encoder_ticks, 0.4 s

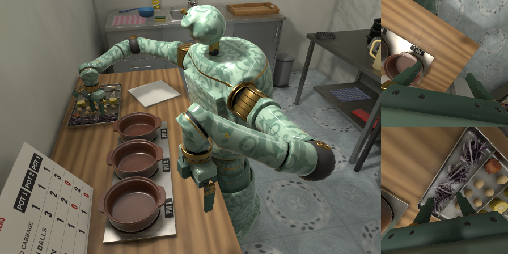R joints 105 61 -102 91 -118 96 -32, 532 -391 63, 0 0 -100, 53 -85 0, 56. L joints 137 81 -101 113 160 -141 89, 400 421 253, 0 0 -100, 0 100 0, 110. Torso joints 242. Base. Camera 613 823 794, -35 -72 -60, -89 45 -1
3241,2746,882,3080,705,3140,1688,56,3609,2974,899,3333,3863,438,3057,110,242,0,0,2048

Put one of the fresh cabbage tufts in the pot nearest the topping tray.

3231,2747,884,3082,703,3126,1698,56,3609,2974,899,3333,3863,438,3057,110,242,0,0,2048
